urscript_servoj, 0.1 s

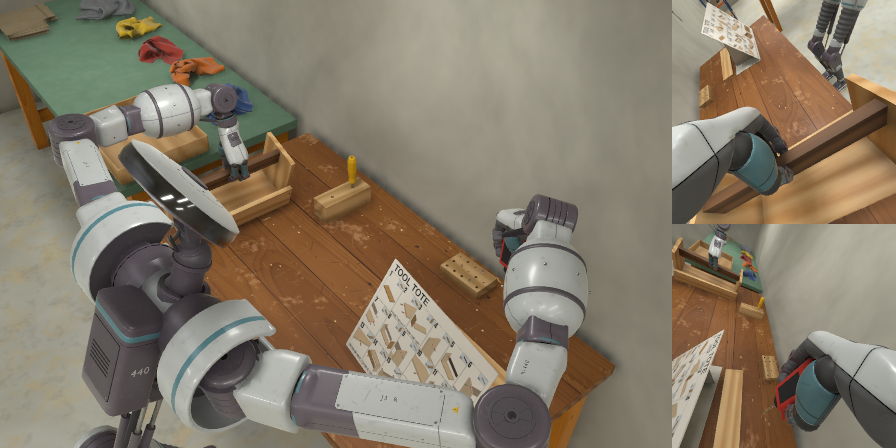R joints 126 62 -90 97 110 -63 -21, 748 -277 422, 3 2 -100, 57 82 3, 32, tips -1 31 149, 30 77 153, 8 89 155. L joints 119 84 -100 88 107 -82 -88, 581 657 216, 3 36 -93, 0 93 36, 13, tips 21 -44 153, 30 -77 154, 5 -78 154. Torso joints 465. Base. Camera -249 -894 1500, 47 58 -66, 77 -64 -1
servoj([2.2035, 1.0754, -1.5633, 1.6910, 1.9146, -1.0980, -0.3726]) # right
rq_move(187) # right
set_thumb([-0.001, 0.031, 0.149]) # right
set_index([0.030, 0.077, 0.153]) # right
set_middle([0.008, 0.089, 0.155]) # right
servoj([2.0815, 1.4590, -1.7491, 1.5389, 1.8606, -1.4297, -1.5445]) # left
rq_move(227) # left
set_thumb([0.021, -0.044, 0.153]) # left
set_index([0.030, -0.077, 0.154]) # left
set_middle([0.005, -0.078, 0.154]) # left
set_torso([0.465])
set_base([0.000, 0.000, 0.0000])

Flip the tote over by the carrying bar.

servoj([2.2043, 1.0795, -1.5626, 1.6949, 1.9143, -1.0979, -0.3729]) # right
rq_move(219) # right
set_thumb([0.017, 0.075, 0.135]) # right
set_index([0.030, 0.056, 0.144]) # right
set_middle([0.007, 0.068, 0.147]) # right
servoj([2.0739, 1.4734, -1.7473, 1.5707, 1.8372, -1.4005, -1.5230]) # left
rq_move(255) # left
set_thumb([0.027, -0.089, 0.130]) # left
set_index([0.029, -0.046, 0.139]) # left
set_middle([0.007, -0.060, 0.146]) # left
set_base([0.000, 0.000, -0.0001])
